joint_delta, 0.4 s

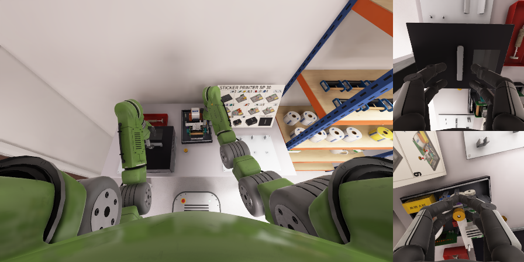R joints -14 18 28 54 136 126 -21, 574 -71 107, 0 0 -100, -99 16 0, 0, tips 18 -4 145, 18 5 145, -18 17 145, -18 -16 146. L joints 10 -37 79 72 118 151 -72, 409 253 187, 0 0 -100, 100 0 0, 46, tips 18 31 147, 18 -31 147, -18 -31 146, -18 31 147. Torso joints 847. Base. Head 0 60. Camera 101 2 827, 50 0 -87, 0 -100 0

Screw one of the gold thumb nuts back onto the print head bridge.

R499495499513490512569500t500527481i500461469m500459473r500543472 L499498500502500500500501t500499500i500500499m500500500r500500500 B500500500
